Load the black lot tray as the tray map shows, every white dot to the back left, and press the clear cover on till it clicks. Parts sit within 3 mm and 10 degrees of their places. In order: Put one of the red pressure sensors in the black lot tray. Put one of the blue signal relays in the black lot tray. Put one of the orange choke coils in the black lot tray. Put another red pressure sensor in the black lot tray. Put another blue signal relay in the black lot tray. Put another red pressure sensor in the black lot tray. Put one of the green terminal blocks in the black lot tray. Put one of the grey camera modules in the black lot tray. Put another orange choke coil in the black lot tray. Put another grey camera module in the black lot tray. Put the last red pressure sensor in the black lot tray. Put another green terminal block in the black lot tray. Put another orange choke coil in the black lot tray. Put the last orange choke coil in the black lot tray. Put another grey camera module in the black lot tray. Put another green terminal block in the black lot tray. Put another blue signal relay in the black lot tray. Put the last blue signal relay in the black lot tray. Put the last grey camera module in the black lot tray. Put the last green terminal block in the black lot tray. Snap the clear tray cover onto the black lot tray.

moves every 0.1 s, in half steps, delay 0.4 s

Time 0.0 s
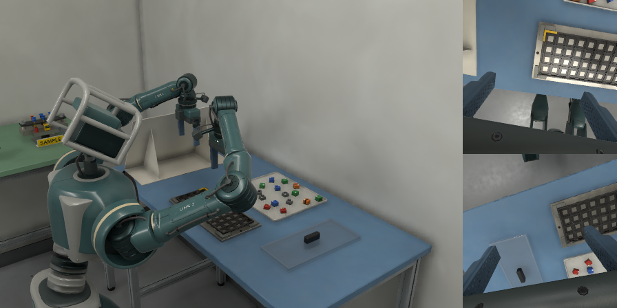C524 R495656580500600500446500584110e504636514 L461664670500600500554500416110e395642682

hold
R500496500 L500496500
R500488500e500488500 L500488500e500488500
R500476500e500474500 L500476500e500474500
R500464500e501464498 L500464500e500464500
R500456500e500458500 L500456500e500458500
R500446500e498452503 L500446500e502452497
R500450500e499454502 L500450500e501454498
R500454500e500456500 L500454500e500456500
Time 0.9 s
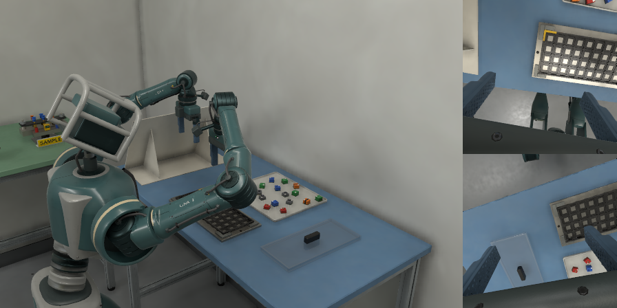C524 R495651580500600500446500584110e504632514 L461659670500600500554500416110e395637682

R500458500e500458500 L500458500e500458500
R500458500e500458500 L500458500e500458500
R500458500e500458500 L500458500e500458500
R500460500e500458500 L500460500e500458500
R500462500e500460500 L500460500e500460500
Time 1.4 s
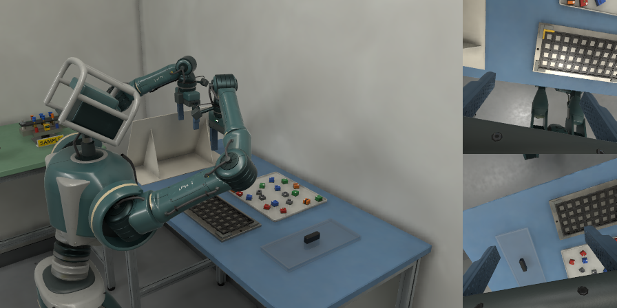C524 R495638580500600500446500584110e504619515 L461646670500600500554500416110e395625682

R500460500e500460500 L500460500e500460500
R500458500e500460500 L500460500e500460500
R500460500e500460500 L500462500e500460500
R500462500e500460500 L500460500e500460500
R500462500e500460500 L500462500e500460500
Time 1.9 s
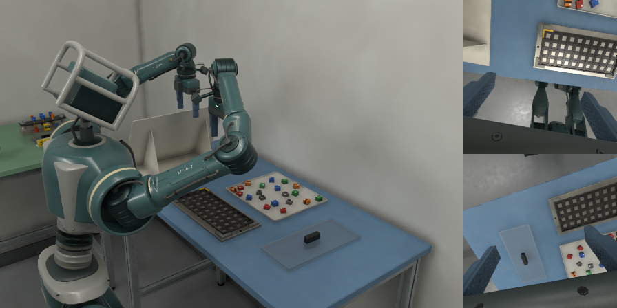C524 R495627580500600500446500584110e504608515 L461635670500600500554500416110e395614682

R500460500e500460500 L500460500e500460500
R500462500e500462500 L500462500e499462502
R500470500e502464497 L500468500e498464503
R500482500e502474497 L500482500e498474503
R500492500e501488498 Le499488502
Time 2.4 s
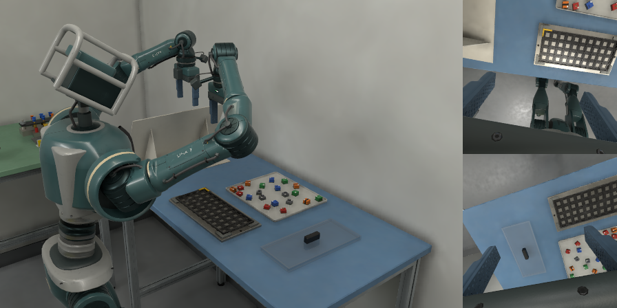C524 R495616580500600500446500584110e504597514 L461624670500600500554500416110e395603682

L500498500
L500498500
hold
hold
B500500501
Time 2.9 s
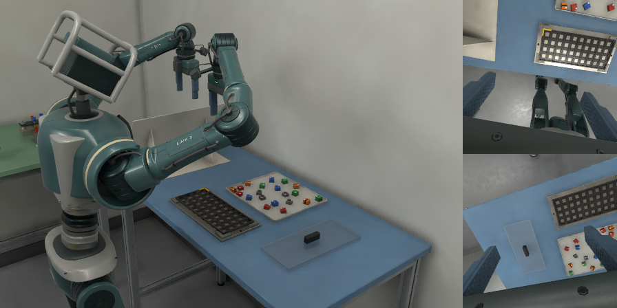C524 R495612580500600500446500584110e504592514 L461620670500600500554500416110e395598682

B502501507
B505502517
B509503529
B513505540
B516507550
B519508559
B520508566
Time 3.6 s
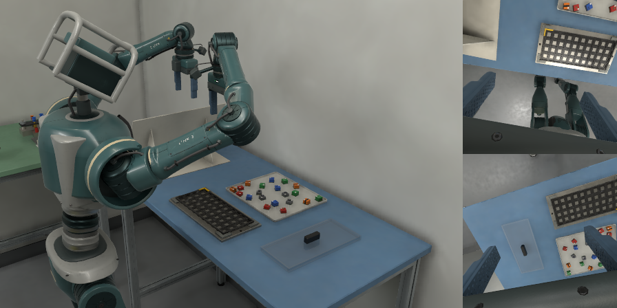C524 R495612584500600500443500582110e507592521 L458619673500600500557500418110e390598684

B522509571
R500500500 B523510576
B524511578
B524511579
B524511578
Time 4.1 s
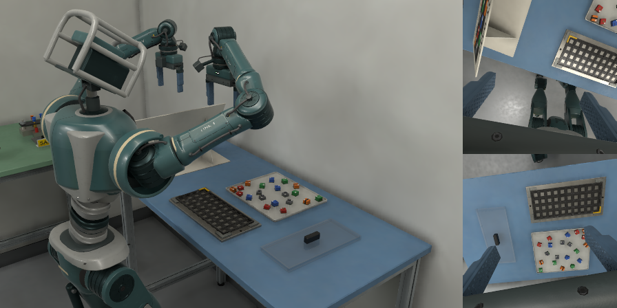C524 R493612614500600500427500569110e518592557 L438620693500600500573500431110e368598689

B523510575
B522509571
B520508564
B517507556
B514506547
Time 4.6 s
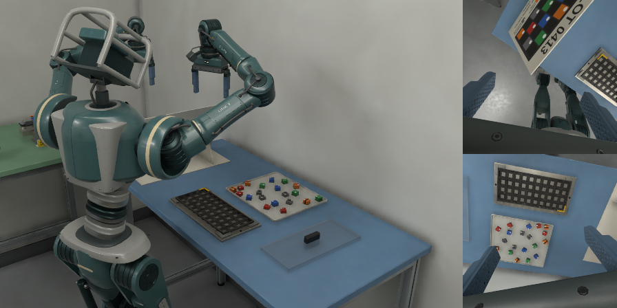C524 R480612653500600500411500545110e520592605 L404620712500600500589500455110e338598688

B512505537
B509503526
B505502515
hold
hold
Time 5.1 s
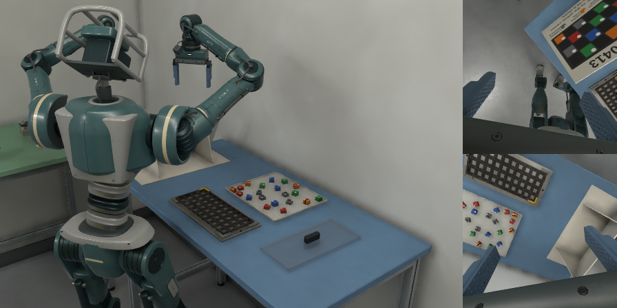C524 R463612678500600500403500525110e514592637 L376620719500600500597500475110e319598683

hold
hold
hold
hold
hold
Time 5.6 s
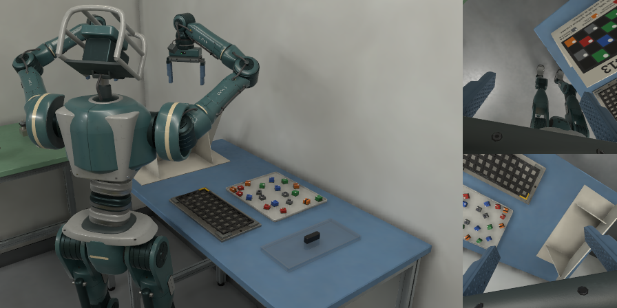C524 R460612681500600500402500521110e512592641 L371619720500600500598500479110e316598682

L496510509e497496497
L490522519e495494495
L487526522e492492492
L486524520e494492493
L491514513e495496495
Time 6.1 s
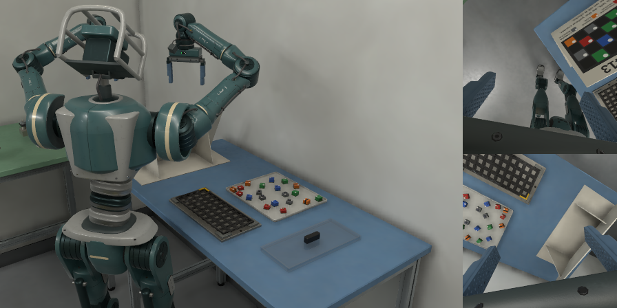C524 R460612681500600500402500521110e512592641 L371620721500600500598500479110e316597681

L497504505
hold
hold
B500501499
B502504496
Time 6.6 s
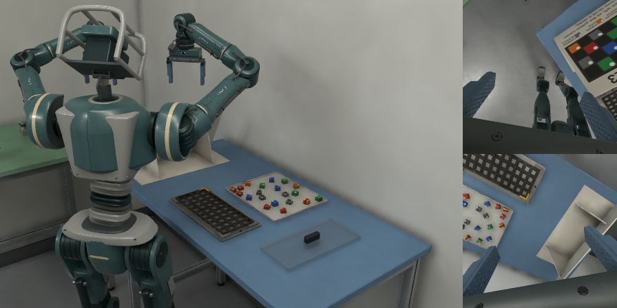C524 R460612681500600500402500521110e512592641 L369625725500600500598500479110e314596680

B504510491
B506515486
B507520482
B509524478
B511527474
B512530471
B513533469
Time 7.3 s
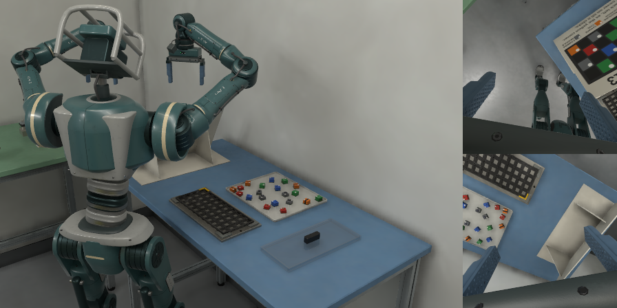C524 R458612683500600500403500524110e509592640 L369625729500600500597500476110e313596687

B514535468
B515536466
B515537466
B515537466
B514536466
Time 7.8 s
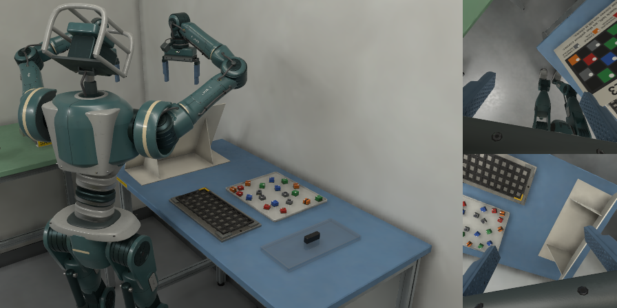C524 R453612686500600500406500534110e499592639 L369625742500600500594500466110e309596707

B513534468
B513532470
B512529473
B510525476
B508521480
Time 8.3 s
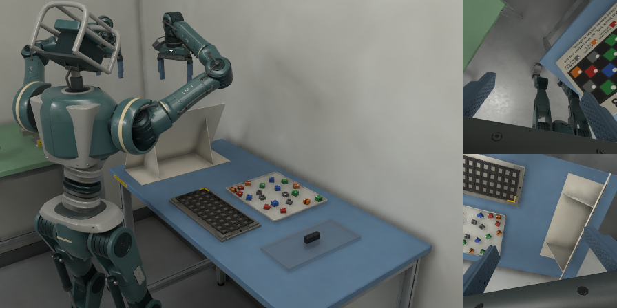C524 R447612692500600500411500546110e487592639 L371625758500600500589500454110e307596730

B507517484
B505513488
B503507493
hold
hold
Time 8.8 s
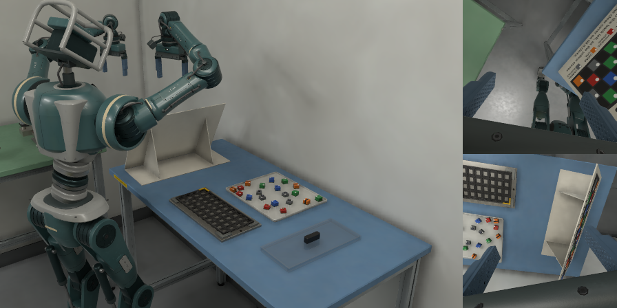C524 R444612696500600500416500554110e479592640 L374625769500600500584500446110e308596746

hold
hold
hold
hold
hold
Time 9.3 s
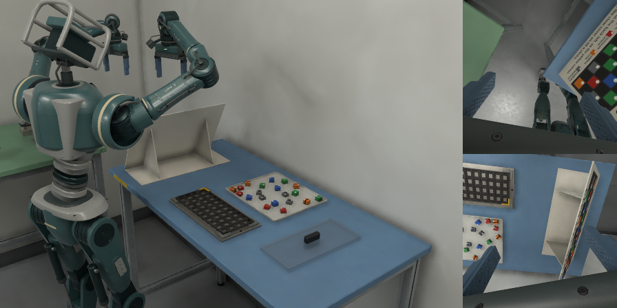C524 R444612697500600500417500555110e478592640 L375625770500600500583500445110e308596748

R504506499500502500460
R510516498500504500460e504498485
R521530495500506500460e508494470
R531542493500510500460e510492459
R542560490500512500460e514498451
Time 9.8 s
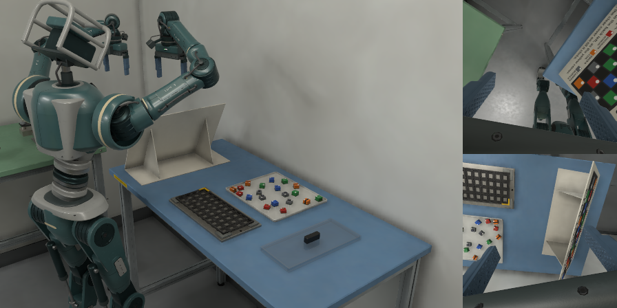C524 R444612697500600500417500555110e479592640 L375625770500600500583500445110e308596748

R552574488500514500460e523518452
R563588485500514500461e529540455
R570600485500514500500e532554455
R573606485500512500500e529556458
R573606485500512500500e524556458
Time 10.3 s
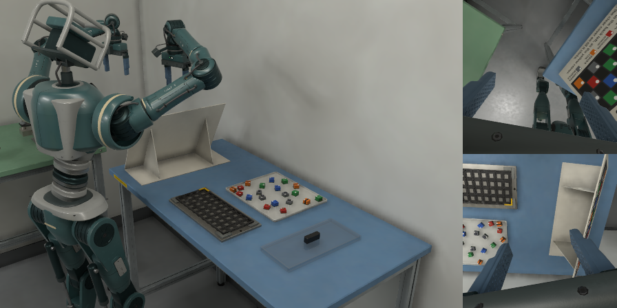C524 R452623695500600500422500562066e482593629 L375625770500600500583500445110e308596748

R573604483500514500500e518552460
R573604483500514500500e515550462
R574604484502514499500e513552469
R573606485502514499500
R573606485500514500500
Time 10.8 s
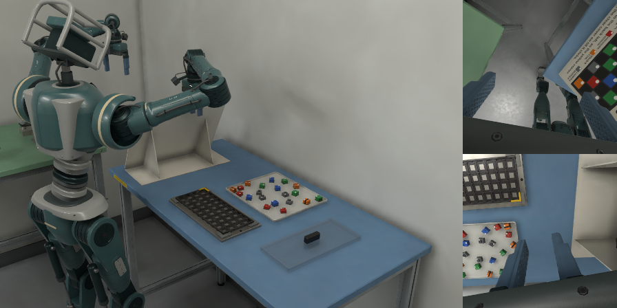C524 R471651692500600500430500572032e489607618 L375625771500600500583500445110e308596748

R574604484500514500500
R573604483499514498500
R572602484500514497500
R566592486502514499500
R558580488502514499500
